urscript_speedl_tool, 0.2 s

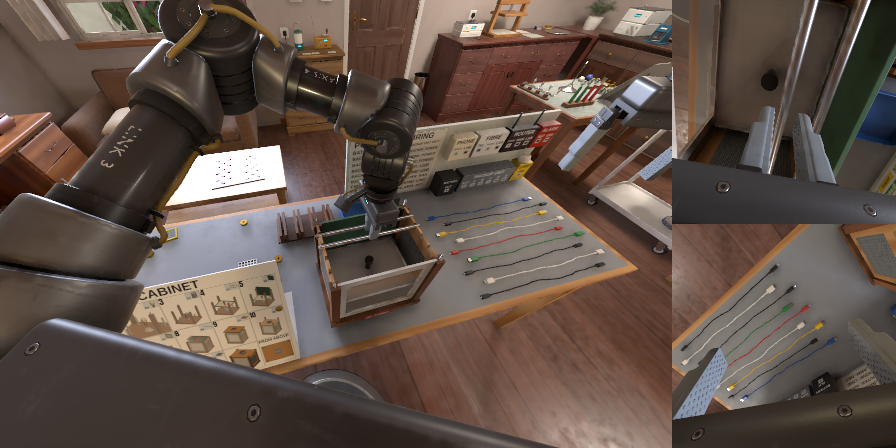R 450 222 309, 0 100 0, -98 0 21, 110. L 87 432 341, 0 100 0, -26 0 96, 19. Base. Head 12 50. Camera 1454, 0 77 64, 100 0 0

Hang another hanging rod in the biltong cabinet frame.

speedl(in_tool([0.000, 0.000, 0.000, 0.00, 0.00, 0.00]), a=5) # right
rq_move(0) # right
speedl(in_tool([0.104, 0.005, -0.064, 0.00, 0.00, 0.00]), a=5) # left
rq_move(212) # left
set_base([0.000, 0.000, 0.00])
set_head([0.00, 0.00])
